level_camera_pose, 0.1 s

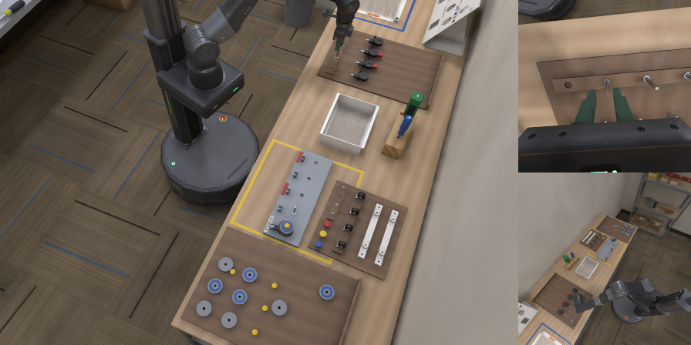R 360 1326 1431, 0 100 0, 40 0 92, 26. Base. Camera 2189, 0 86 50, 100 0 0
R590832608500600500540500592026 B500500500

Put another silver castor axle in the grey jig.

R590834608
